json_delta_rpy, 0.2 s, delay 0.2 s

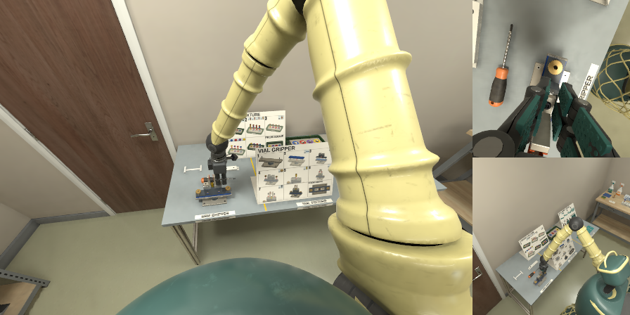R 619 -67 151, 1 0 -100, -99 12 -1, 15. Camera 131 -20 751, 71 -18 -68, -24 -97 0

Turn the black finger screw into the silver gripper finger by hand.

{"arm": {"position": {"x": 5.6, "y": -0.8, "z": -0.2}, "grip": 0.12}}
